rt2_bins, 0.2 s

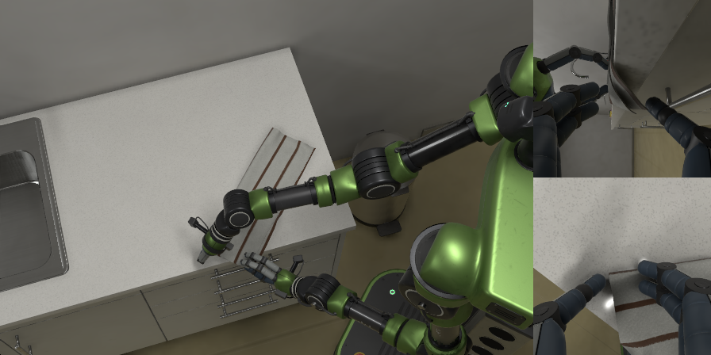R 641 214 23, 33 -8 -94, 0 -100 9, 34, tips 0 -26 145, 12 25 147, -12 25 147. L 525 202 -11, 100 1 -4, -4 0 -100, 49, tips 0 34 145, 12 -32 147, -12 -32 147. Camera 148 768 1951, 21 -38 -90, -88 -48 -1

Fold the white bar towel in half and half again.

0 128 128 128 128 128 128 186 128 128 128 128 128 128 128 128 128 128 128 132 128 128 128 173 128 126 128 128 130 128 128 130 128
